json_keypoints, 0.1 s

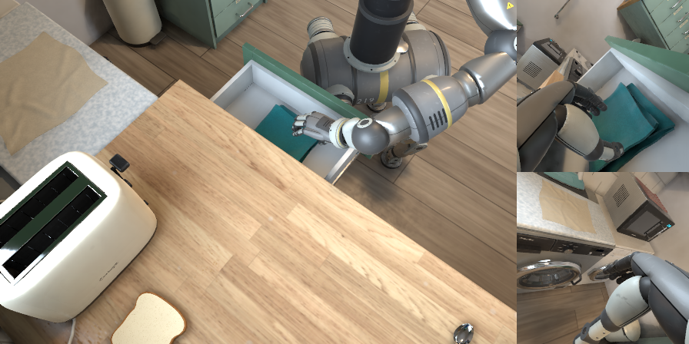R 550 23 1115, 1 0 -100, 100 0 1, 81, tips 13 -10 103, 18 89 104, 3 89 105, -11 90 102, -24 88 86. L 333 466 842, 17 -17 -97, -69 69 -24, 48, tips 13 -11 105, 18 -71 105, 3 -72 105, -10 -73 102, -23 -71 93. Camera 481 965 1696, -1 -43 -90, -99 9 -4
{"right": {"points": [549.3, 22.5, 1234.8, 499.6, 22.6, 1114.5, 600.2, 22.6, 1115.0], "thumb": [12.5, -10.3, 103.3], "index": [17.7, 89.0, 104.3], "middle": [3.3, 89.5, 105.3], "ring": [-10.6, 89.9, 102.2], "little": [-23.7, 87.8, 85.8]}, "left": {"points": [311.8, 486.7, 958.2, 309.2, 489.6, 833.5, 355.8, 442.9, 850.0], "thumb": [12.9, -10.9, 104.7], "index": [17.7, -70.7, 105.4], "middle": [3.5, -72.4, 105.1], "ring": [-10.4, -72.6, 102.1], "little": [-22.5, -71.2, 92.8]}}

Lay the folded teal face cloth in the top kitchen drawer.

{"right": {"points": [549.6, 22.5, 1234.7, 499.9, 22.6, 1114.4, 600.5, 22.6, 1114.9]}, "left": {"points": [320.2, 477.3, 957.1, 313.6, 482.4, 832.1, 363.3, 432.9, 848.2], "thumb": [12.6, -6.7, 104.6], "index": [17.7, -72.0, 105.4], "middle": [3.5, -72.2, 105.1], "ring": [-10.4, -72.3, 102.1], "little": [-23.5, -74.4, 91.4]}}
